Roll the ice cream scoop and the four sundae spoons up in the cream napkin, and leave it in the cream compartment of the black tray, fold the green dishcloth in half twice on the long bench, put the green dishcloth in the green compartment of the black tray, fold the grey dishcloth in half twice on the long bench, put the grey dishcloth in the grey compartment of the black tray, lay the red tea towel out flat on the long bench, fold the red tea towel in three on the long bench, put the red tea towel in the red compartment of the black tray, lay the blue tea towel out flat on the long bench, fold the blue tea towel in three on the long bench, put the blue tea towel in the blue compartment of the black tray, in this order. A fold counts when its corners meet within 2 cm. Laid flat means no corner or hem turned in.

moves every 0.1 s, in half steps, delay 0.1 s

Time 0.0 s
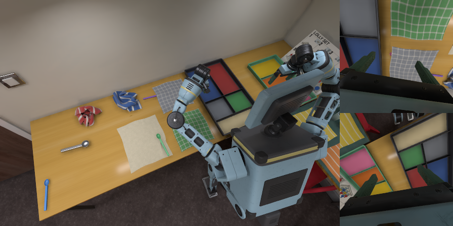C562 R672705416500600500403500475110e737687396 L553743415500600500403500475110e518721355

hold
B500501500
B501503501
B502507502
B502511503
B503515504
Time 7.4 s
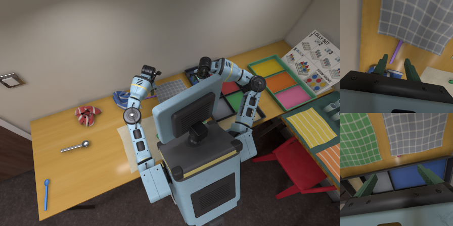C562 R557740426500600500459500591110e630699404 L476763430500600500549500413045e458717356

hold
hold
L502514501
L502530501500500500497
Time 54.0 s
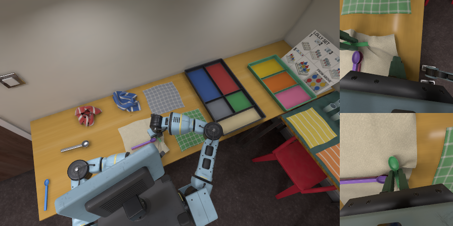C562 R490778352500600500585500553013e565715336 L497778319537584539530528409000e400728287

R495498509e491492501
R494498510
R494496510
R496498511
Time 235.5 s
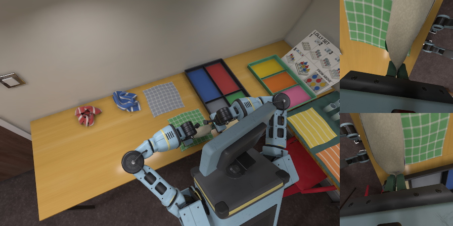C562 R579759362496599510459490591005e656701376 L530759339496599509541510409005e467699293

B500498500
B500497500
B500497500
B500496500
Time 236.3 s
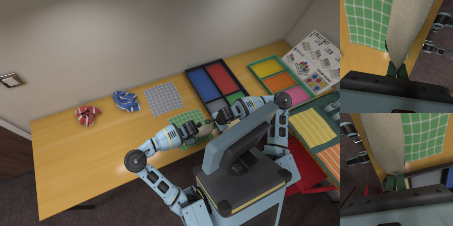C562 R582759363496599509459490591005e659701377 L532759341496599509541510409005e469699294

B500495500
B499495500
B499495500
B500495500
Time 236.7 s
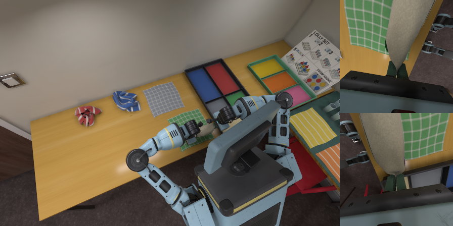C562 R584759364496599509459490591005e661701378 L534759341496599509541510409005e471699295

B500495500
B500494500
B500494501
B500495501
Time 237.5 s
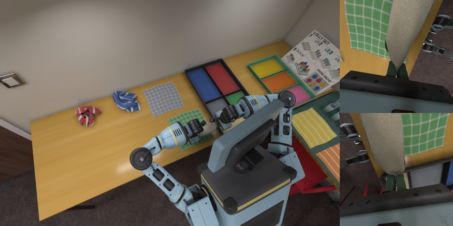C562 R588759366496599509459490591005e665701380 L539759343496599509541510409005e475699297

B499495500
B500496500
B500496500
B500496500
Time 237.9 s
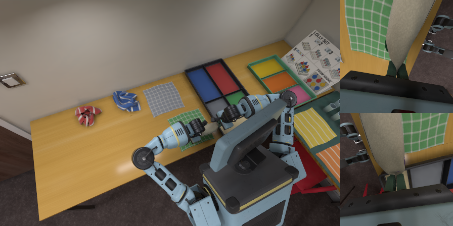C562 R590759366496599510459490591005e667701380 L540759344496599509541510409005e477699298

B500497500
B500497500
hold
B500498500
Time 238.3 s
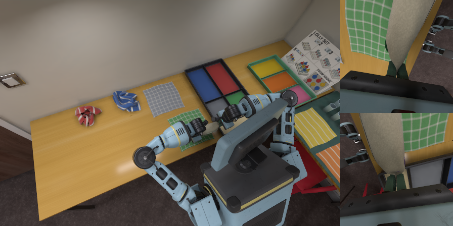C562 R591759367496599510459490591005e668701381 L542759344496599509541510409005e479699298

hold
B500499500
hold
hold
B500499500
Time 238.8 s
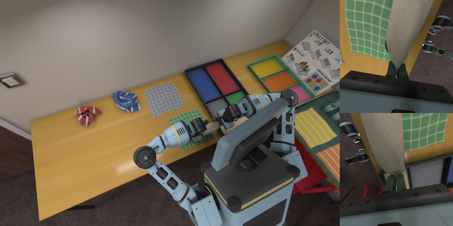C562 R592759367496599509459490591005e669701381 L542759345496599509541510409005e479699298

hold
B500499500
B500498500
hold
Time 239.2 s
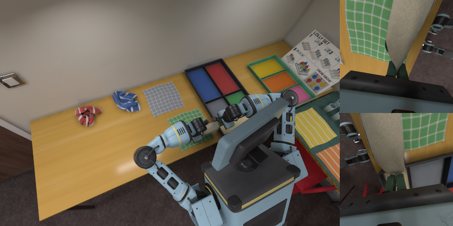C562 R592759367496599509459490591005e669701381 L543759345496599509541510409005e480699299

B500498500
B500497500
B500496500
B500496500
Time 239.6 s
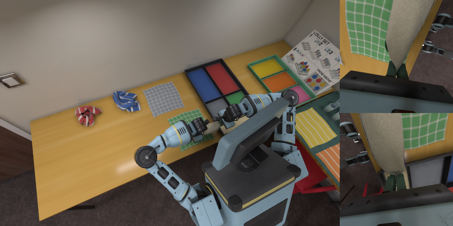C562 R593759368496599510459490591005e670701382 L543759345496599509541510409005e480699299

B500496500
B499496500
B499496500
B500495500
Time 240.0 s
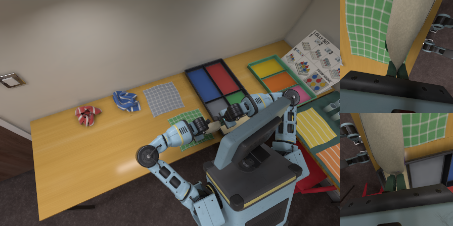C562 R595759368496599509459490591005e672701382 L545759346496599509541510409005e482699300

B500495500
B500495500
B500495500
B500495500
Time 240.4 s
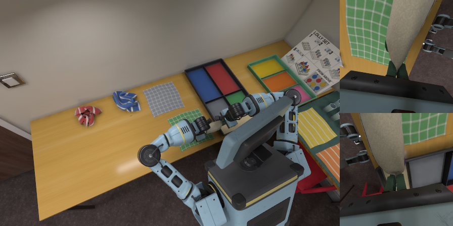C562 R597759369496599509459490591005e674701383 L547759347496599509541510409005e484699300

B500495500
B500494500
B500494500
B499495500
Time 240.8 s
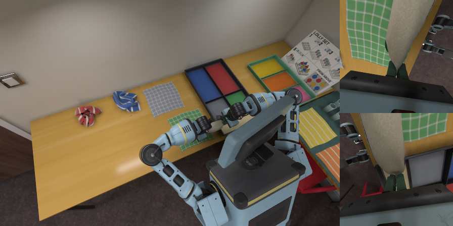C562 R599759370496599510459490591005e676701384 L549759348496599509541510409005e486699301

B499495500
B500495500
B500495500
B500495500
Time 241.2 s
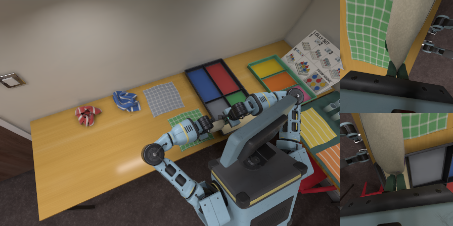C562 R601759371496599510459490591005e678701385 L552759348496599509541510409005e488699302

B500496500
B500496500
B500496500
B500497501
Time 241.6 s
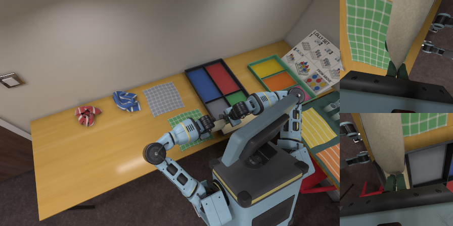C562 R603759371496599510459490591005e680701385 L553759349496599509541510409005e490699303

B500497500
hold
B500498500
hold
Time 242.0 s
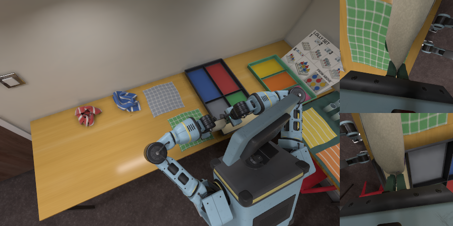C562 R604759372496599509459490591005e681701386 L554759350496599509541510409005e491699303

B500499500
hold
hold
B500499500
B500498500
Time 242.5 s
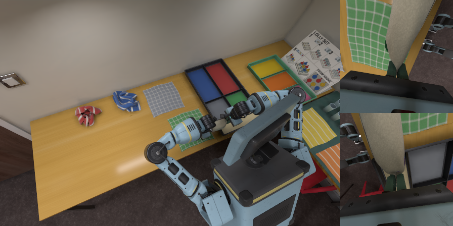C562 R604759372496599509459490591005e681701386 L555759350496599509541510409005e492699303

B500497500
B500495500
B499494500
B499493500
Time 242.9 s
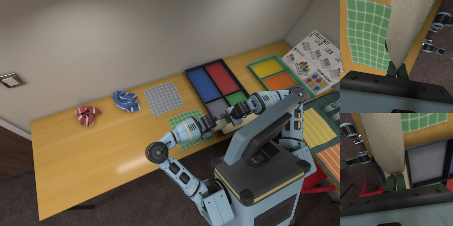C562 R606759373496599510459490591005e682701387 L556759350496599509541510409005e493699304

B500493500
B500492500
B500490500
B500489500
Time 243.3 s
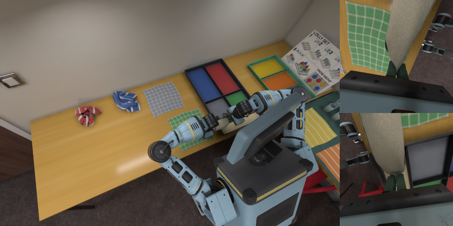C562 R609759374496599509459490591005e685701388 L559759352496599509541510409005e496699305

B499488500
B499488500
B499487501
B500486501
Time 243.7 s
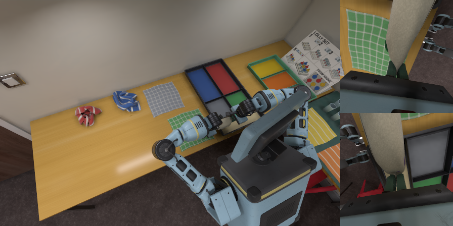C562 R614759376496599510459490591005e690701390 L564759353496599509541510409005e501699307

B500485500
B500485500
B499484500
B499484500
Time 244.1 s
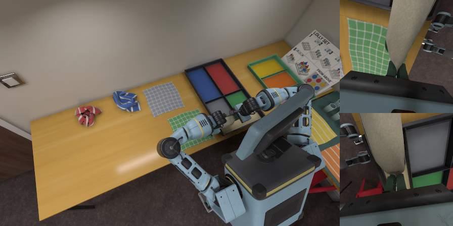C562 R620759378496599509459490591005e696701392 L570759356496599509541510409005e506699309

B499483500
B499483500
B499483500
B500483500
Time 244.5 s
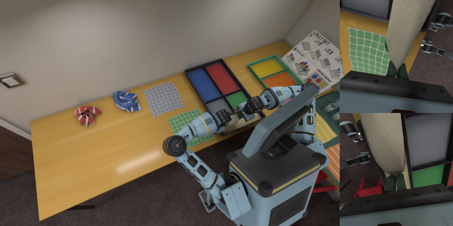C562 R627759381496599509459490591005e703701395 L577759359496599509541510409005e513699312

B500482500
B499482500
B499483500
B499483500
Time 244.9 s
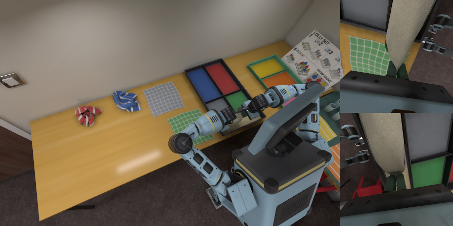C562 R634759384496599509459490591005e710701398 L584759362496599509541510409005e520699315

B500483500
B500484500
B499484500
B499484500
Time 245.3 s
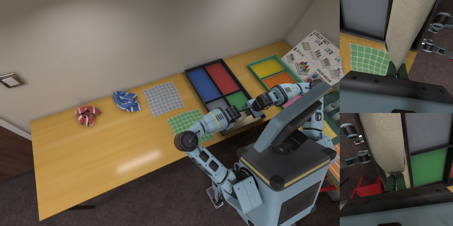C562 R641759387496599509459490591005e716701401 L591759364496599509541510409005e527699318

B499485500
B500486500
B500486500
B500487500
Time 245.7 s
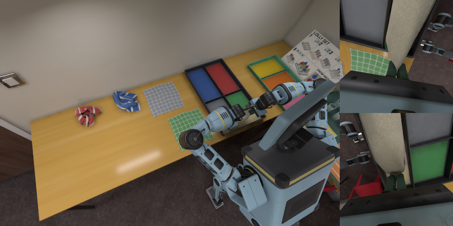C562 R646759389496599510459490591005e723701403 L597759367496599509541510409005e533699320

B499488500
B499489500
B500490501
B500491501
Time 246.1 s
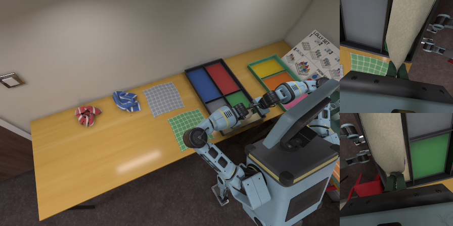C562 R651759391496599510459490591005e728701405 L602759368496599509541510409005e538699322

B500492500
B500493499
B500494500
B499496500
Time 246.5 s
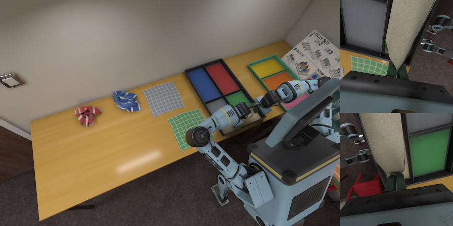C562 R654759392496599509459490591005e731701407 L605759370496599509541510409005e541699323

B499497500
B500498500
hold
hold
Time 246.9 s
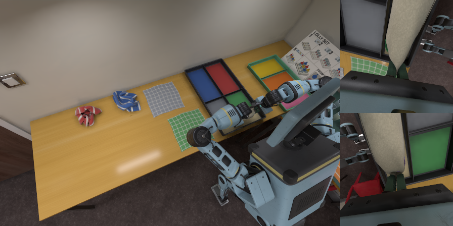C562 R656759393496599510459490591005e732701407 L606759370496599509541510409005e543699324

hold
hold
hold
hold
hold
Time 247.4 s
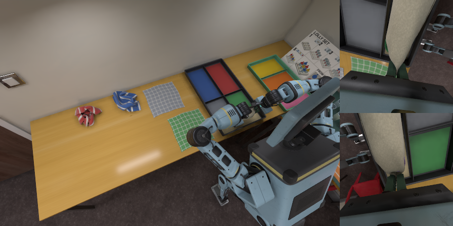C562 R655759393496599509459490591005e732701407 L606759370496599509541510409005e543699324

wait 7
R500500500
R503502503502500501500 L500504504502500501500
R503506508506500502500 L503508510506500502500
R506512513507500505500 L505512515507500503500
R507514516509500505500 L504514517509500504500
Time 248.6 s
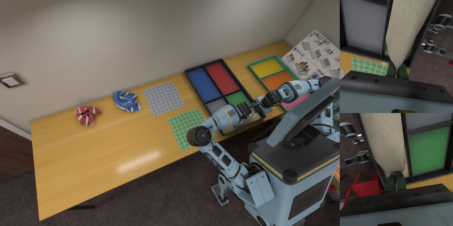C562 R656760394495599511459488590005e733702407 L606760371495599511541512410005e543700324

R506516517511500504500 L506516517511500504500
R504516517511500504500 L506518517513500505500
R504518512510500506500 L505520515513500505500
R505520510512500507500 L504522512511500504500
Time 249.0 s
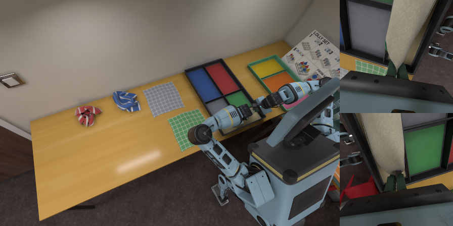C562 R657764397492598519459480589005e736703407 L607764375492598519540521411005e545700327

R505522508513500505500 L503524508512500507500
R504522506513500505500 L502524505512500507500
R504522501513500505500 L502524501513500505500
R504524500512500507500 L503524499513500505500
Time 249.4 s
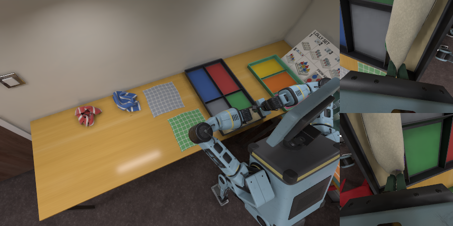C562 R658768399488595528460470587005e737706408 L608769377487595527539530413005e546702329

R503524497510500506500e499506502 L501524496511500504500e508504507
R501522496511500504500 L501522496511500504500e506502507
R499516497509500504500 L501518496509500504500
R501514498505500504500 L503512497506500502500
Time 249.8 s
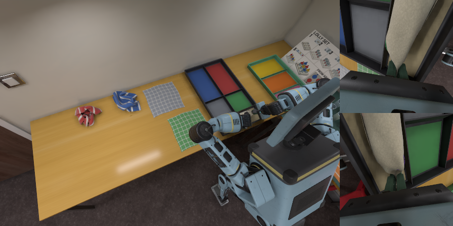C562 R659774399484592536462460583005e737708408 L608774377484592536538539416005e547703331

R501506498503500503500 L503506499504500501500
hold
hold
hold
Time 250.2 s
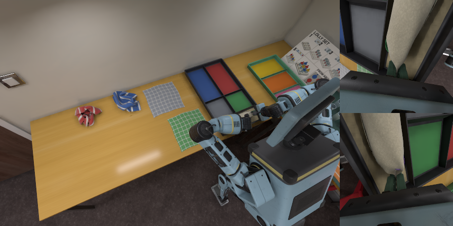C562 R659775398482590539463457582005e737709408 L609776376483591539538542418005e548704332

R500502500
R501504498 L503502497
R501506496 L504506495
R502508494 L502508494
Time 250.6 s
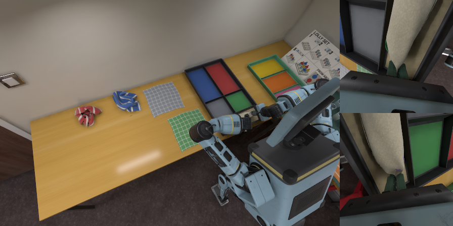C562 R659776398482590539463457582005e737709409 L609776376483591539538542418005e548704332

R500508496 L501506496
R500504496 L501504498
hold
R500500500
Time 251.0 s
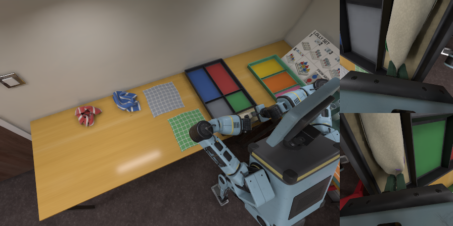C562 R659777397482591539463457582005e736710409 L609778375483591539538542418005e548705332

hold
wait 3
R501500498499500497514 L501500498498500499515
R501500498495500496500 L501498498494500498514
R499498497494500498500 L501498498494500498500
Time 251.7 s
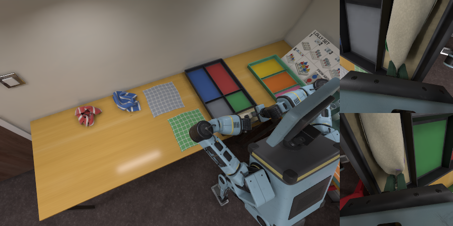C562 R659777397483591538462458583012e736710409 L609778375483591538538541417011e548705332

R501500496493500497509 L503498497494500498509
R501500498493500497500 L503498499493500497500
R501502498493500497509 L501498498493500497518
R501500498493500497500 L501498498493500497500
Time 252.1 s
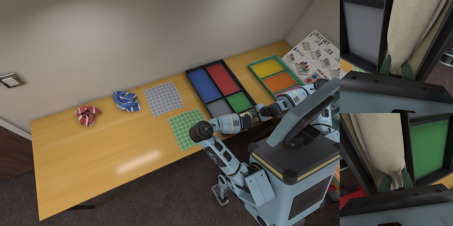C562 R659777397485593533462463585033e736710409 L609777375485593533539536415033e547705332

R501500498493500495509 L501500498493500497509
R500498500493500495500 L500498500493500497500
R501500498493500497509 L500500500493500497509
R501500498491500496500 L501498498491500496500
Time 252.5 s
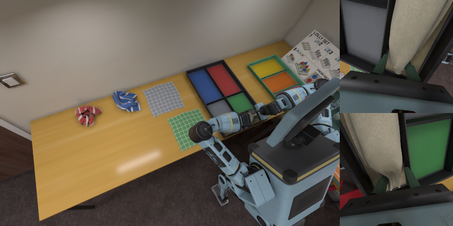C562 R659776397488595528460469587050e736709409 L609777374487595528539531413052e547705332

R500498500493500497505 L501496498491500495504
R499486502493500497500 L501486498493500495500
R499472502493500497508 L501476498493500497508
R502456501491500496500e505474491 L499456497489500496500e500476489
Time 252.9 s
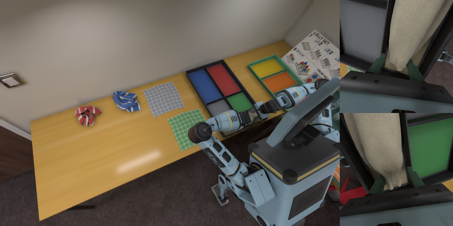C562 R659774396490597522460476588065e737709409 L610774374490597522540524412065e546705331

R505448498488500493504e505470491 L499444497487500495503e499470485
R503442499488500493500e504470491 L498440499487500495500
R502442501489500496500 L499442502489500496500
R500442506493500497500 L497440507493500497500
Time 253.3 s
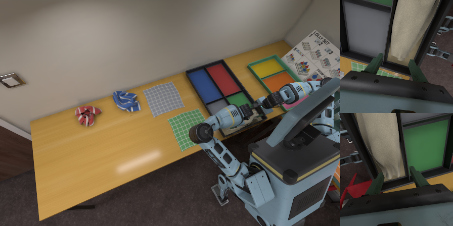C562 R660763396494599513459485590070e738704407 L609763373494599513541514410070e546700328

R498444510493500497500 L496442511494500498500
R498440512494500498500 L496442511494500498500
R498438512495500496500 L494442510494500498500
R498440510495500496500 L493442508494500498500
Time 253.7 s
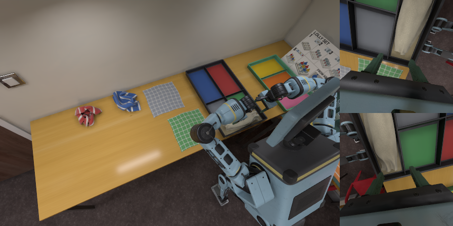C562 R660750398496600509459491591070e738699405 L609750375496600508541509409070e547696327

R496444509496500499500 L492444510494500498500
R497458507496500499500e492478493 L495454509e510478495
R496470505 L497468507498500499500
R497484503 L499484504
